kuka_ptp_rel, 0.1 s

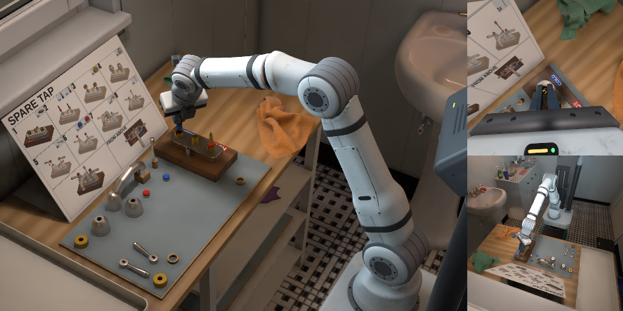R joints 4 26 88 -18 44 40, 702 -93 127, 36 -24 -90, -55 -83 0, 9. Torso joints 296. Base. Camera -123 968 1215, 39 -63 -67, -84 -54 1

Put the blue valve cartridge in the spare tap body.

PTP_REL {A1 -0.03, A2 0.21, A3 -0.15, A4 -0.03, A5 -0.05, A6 0.06}
GRIP(0.0)
